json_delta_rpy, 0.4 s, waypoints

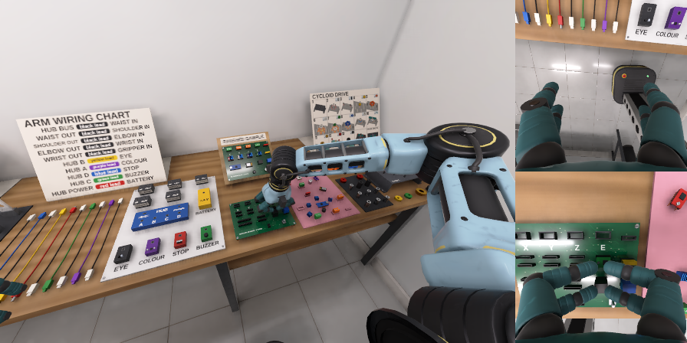R 471 -214 833, 21 -1 -98, -8 -100 0, 6, tips 19 -11 109, 19 11 109, -19 12 109, -19 -12 110. L 333 359 991, 0 0 -100, 0 -100 0, 112, tips 19 66 131, 19 -66 131, -19 -66 131, -19 66 131. Base. Camera 131 -30 1301, 72 -27 -63, -35 -94 0

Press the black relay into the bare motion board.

{"right": {"position": {"x": 1.0, "y": 0.8, "z": -11.9}, "rotation": {"roll": 0.1, "pitch": 0.3, "yaw": 0.0}, "thumb": {"thumb_x": 0.0, "thumb_y": 0.0, "thumb_z": 0.8}, "index": {"index_x": 0.0, "index_y": 0.3, "index_z": 0.2}, "middle": {"middle_x": 0.0, "middle_y": -4.0, "middle_z": -1.4}, "ring": {"ring_x": 0.0, "ring_y": 4.1, "ring_z": -2.6}}, "left": {"position": {"x": 0.9, "y": 0.6, "z": -0.6}}, "base": {"forward": 0.1, "left": -0.3, "turn_left": 0.0}}
